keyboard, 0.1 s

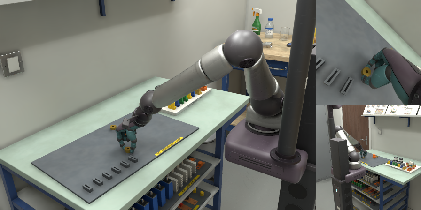R -139 630 1004, 0 100 1, -81 0 59, 11, tips 15 27 124, 16 63 125, 7 43 66, -10 41 58, -21 39 53. Base. Camera 654, -2 41 91, 100 4 0

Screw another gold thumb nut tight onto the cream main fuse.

> r10 w1 x11
